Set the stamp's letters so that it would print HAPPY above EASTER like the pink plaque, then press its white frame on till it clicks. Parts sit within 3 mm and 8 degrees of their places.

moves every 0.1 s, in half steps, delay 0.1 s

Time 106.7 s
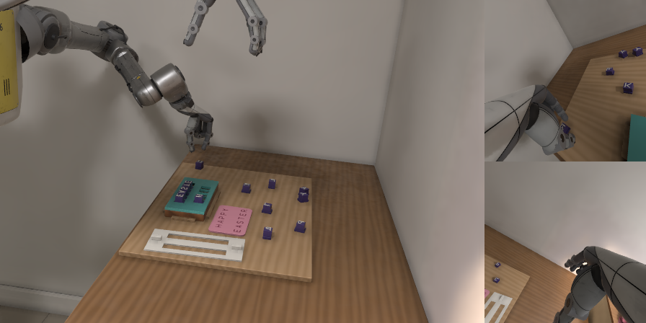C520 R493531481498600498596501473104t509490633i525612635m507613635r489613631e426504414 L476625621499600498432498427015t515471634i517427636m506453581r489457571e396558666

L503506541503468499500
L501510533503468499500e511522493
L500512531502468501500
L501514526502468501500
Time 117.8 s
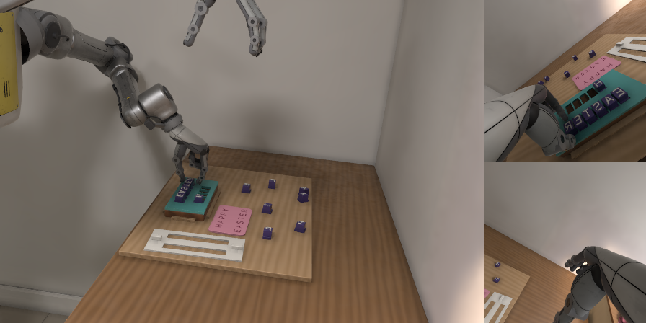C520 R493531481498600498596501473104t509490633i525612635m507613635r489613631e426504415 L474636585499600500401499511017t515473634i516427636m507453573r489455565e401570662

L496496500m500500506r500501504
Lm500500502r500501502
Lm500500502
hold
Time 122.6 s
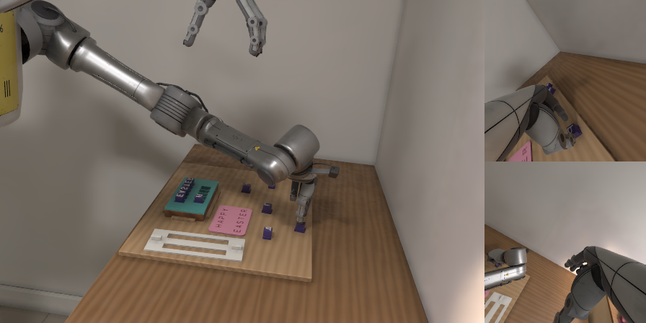C520 R493531480498600498596501473104t509490633i525612635m507613635r489613631e426504415 L547636539499600499471499404015t515471634i516427636m507453580r489457571e463583562

L495506501500498500500
L495508501
L496508500
L495510501
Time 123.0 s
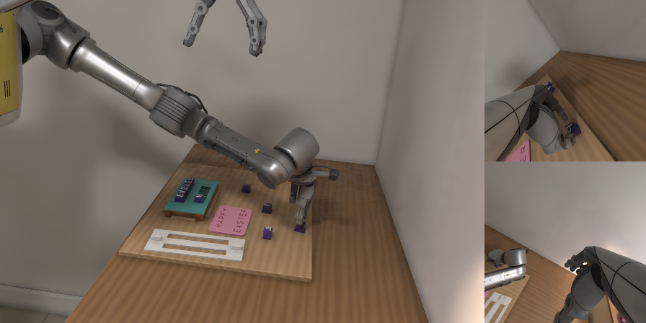C520 R492531480498600498596501473104t509490633i525612635m507613635r489613631e426504415 L547638539499600499472499404015t515471634i516427636m507453580r489457571e463584561

L495510501
L496510500
L497508498
L496506500
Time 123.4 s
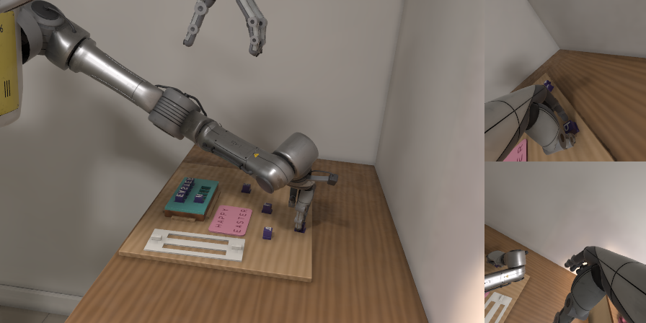C520 R492531480498600498596501473104t509490633i525612635m507613635r489613631e426504415 L547641539499600499472499404015t515471634i516427636m507453580r489457571e463584560

hold
hold
hold
Lt500497500i500505500
Lt501495500i500506500
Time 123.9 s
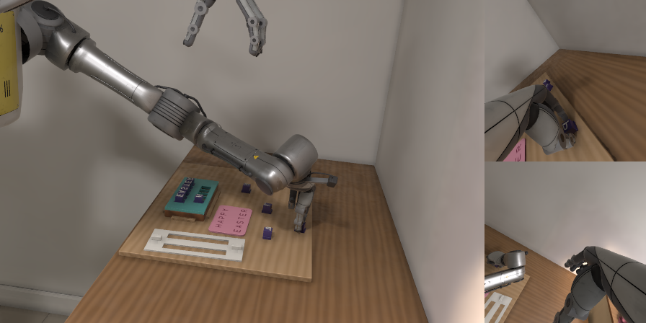C520 R492531480498600498596501473104t509490633i525612635m507613635r489613631e426504415 L547642539499600499472499404015t515471634i516427636m507453580r489457571e462585560

Li501507500
Lt501496500i501507500
Lt500501500i500503500
Lt500496499i500505498
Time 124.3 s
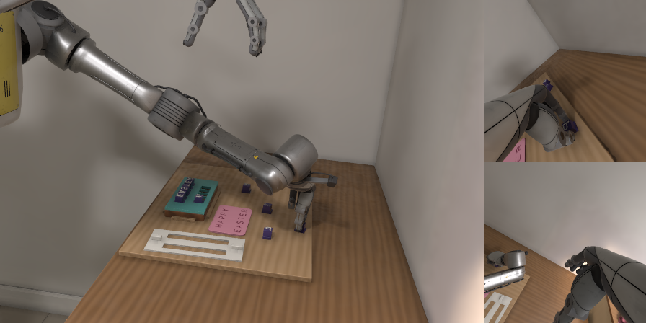C520 R492531480498600498596501473104t509490633i525612635m507613635r489613631e426504415 L547642539499600499472499404008t516467635i517434636m507453580r489457571e462585560

Lt501490497i501509496m500500497r500500497
Lt501487496i502511496
Lt501487497m500500496r500500497
Lt501488497m500500497r500500497
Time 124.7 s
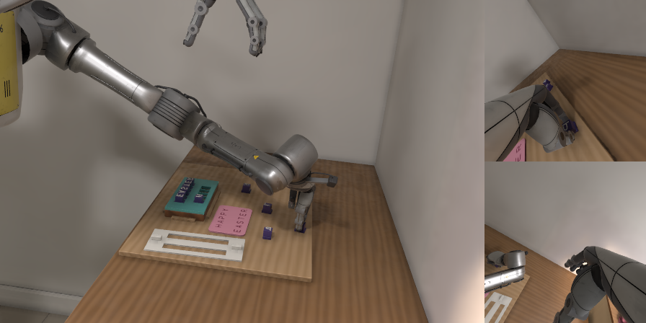C520 R493531480498600498596501473104t509490633i525612635m507613635r489613631e426504415 L547642539499600499472499404006t516467634i517435635m507453577r489457569e462585560

Lt501489497m500500497r500500497
Lt501489497m500500497r500500497
Lt501489497m500500497r500499497
L496490500
